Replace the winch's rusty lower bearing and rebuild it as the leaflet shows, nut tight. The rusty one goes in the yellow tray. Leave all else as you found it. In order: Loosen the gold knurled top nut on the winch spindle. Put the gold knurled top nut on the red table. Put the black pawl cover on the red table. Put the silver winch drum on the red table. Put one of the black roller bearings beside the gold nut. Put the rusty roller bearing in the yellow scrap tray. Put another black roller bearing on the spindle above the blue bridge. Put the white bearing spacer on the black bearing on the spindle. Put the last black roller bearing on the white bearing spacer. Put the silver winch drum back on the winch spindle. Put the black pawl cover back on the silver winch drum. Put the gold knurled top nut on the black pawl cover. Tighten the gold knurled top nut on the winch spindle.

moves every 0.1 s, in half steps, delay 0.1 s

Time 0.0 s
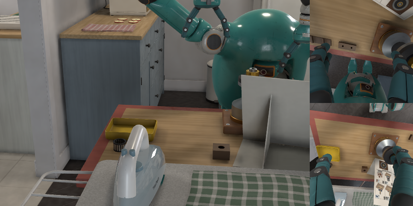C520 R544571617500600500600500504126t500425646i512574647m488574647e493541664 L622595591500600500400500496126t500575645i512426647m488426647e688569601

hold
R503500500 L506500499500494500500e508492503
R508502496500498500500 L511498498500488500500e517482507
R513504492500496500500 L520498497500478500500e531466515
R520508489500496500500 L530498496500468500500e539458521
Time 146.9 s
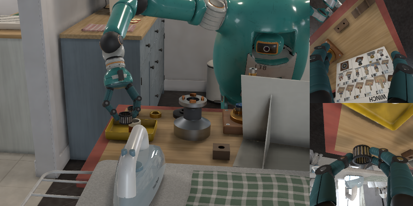C520 R478620558519586452592501538034t500474645i512525646m488527647e482550655 L658574582500600500569500428126t500575645i512426647m488426647e717538622

R546446528501488498500
R547446526500488500500
R546446525500488500500
R545444527501488498500
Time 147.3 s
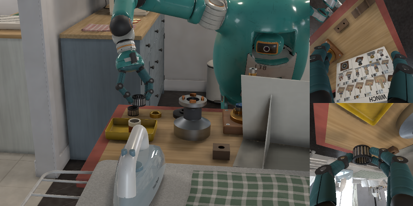C520 R488608564523586454589501546034t500474645i512525646m488527647e481545663 L658574582500600500569500428126t500575645i512426647m488426647e717538622

R545448527501488498500
R555460527500486500500
R566476527500484500500
R572484527501482498500
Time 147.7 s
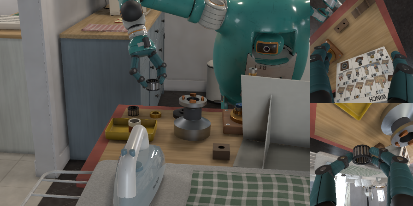C520 R499599570527586457584501555034t500474645i512525646m488527647e480542669 L658574582500600500569500428126t500575645i512426647m488426647e717538622

R571486528501482498500
R569484527498482499500
R567484526500482500500
R569484524501482498500
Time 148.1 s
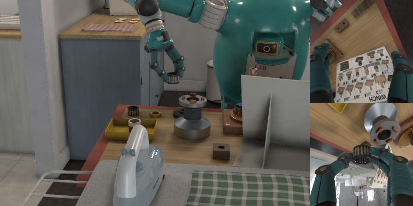C520 R515595577533586461576501565034t500474645i512525646m488527647e480540672 L658574582500600500569500428126t500575645i512426647m488426647e717538622

R569484524501482498500
R567484526500482500500
R567486526500482500500
R569486527501482498500
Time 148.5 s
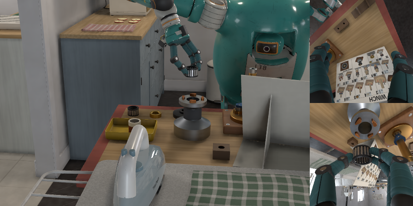C520 R530592582538586466566501575034t500474645i512525646m488527647e480540672 L658574582500600500569500428126t500575645i512426647m488426647e717538622

R569484527501482498500
R569484527500482500500
R569482527500482500500
R569482527500482500500
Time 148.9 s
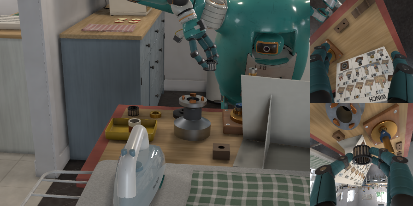C520 R545589589542586471556500583034t500474645i512525646m488527647e481540669 L658574582500600500569500428126t500575645i512426647m488426647e717538622

R570484525500482500500
R571488521501484498500
R573490518501486498500e513494458
R574496513500486500500e516494450
